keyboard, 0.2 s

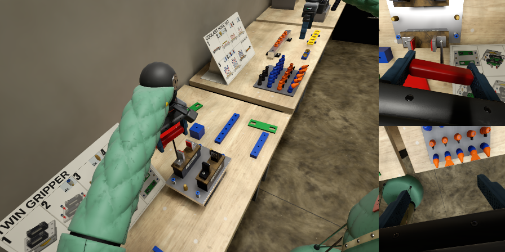R 473 420 979, 0 100 0, 54 0 84, 110. L -102 478 440, 0 100 1, -74 1 -67, 83. Base. Camera 738, -7 70 72, 99 11 0

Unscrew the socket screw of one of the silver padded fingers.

L> s1 q24 x23
